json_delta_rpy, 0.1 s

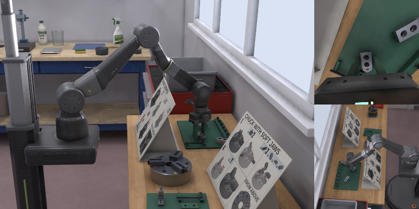R 660 83 30, 0 0 -100, 81 59 0, 42. Base. Camera 332 -1647 805, 6 94 -33, 100 -6 1

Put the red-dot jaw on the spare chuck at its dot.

{"arm": {"position": {"x": -0.2, "y": -0.5, "z": 0.2}, "grip": 0.01}}
